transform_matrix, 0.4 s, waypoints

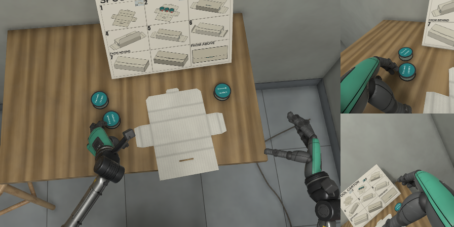R 418 -368 252, 68 69 -26, 72 -69 5, 96, tips 15 -12 123, 21 106 124, 4 106 125, -13 107 122, -28 104 102. L 539 84 57, 30 -33 -90, -74 -67 -1, 81, tips 15 1 125, 24 -95 125, 7 -95 126, -10 -40 66, -21 -39 60. Base. Camera 154 -40 1241, 34 -5 -94, -14 -99 0
right matrix: 0.144 0.723 0.676 0.418 0.226 -0.689 0.689 -0.368 0.963 0.053 -0.263 0.252; gripper: 0.096; thumb: 0.015 -0.012 0.123; index: 0.021 0.106 0.124; middle: 0.004 0.106 0.125; ring: -0.013 0.107 0.122; little: -0.028 0.104 0.102
left matrix: 0.599 -0.741 0.304 0.539 -0.666 -0.671 -0.325 0.084 0.445 -0.008 -0.896 0.057; gripper: 0.081; thumb: 0.015 0.001 0.125; index: 0.024 -0.095 0.125; middle: 0.007 -0.095 0.126; ring: -0.010 -0.040 0.066; little: -0.021 -0.039 0.060
base: 0.000 0.000 0.000

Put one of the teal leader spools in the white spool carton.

right matrix: 0.144 0.723 0.676 0.417 0.226 -0.689 0.689 -0.368 0.963 0.054 -0.263 0.252
left matrix: 0.599 -0.742 0.303 0.583 -0.666 -0.671 -0.326 0.091 0.445 -0.007 -0.895 0.058; thumb: 0.015 0.000 0.125; index: 0.024 -0.094 0.125
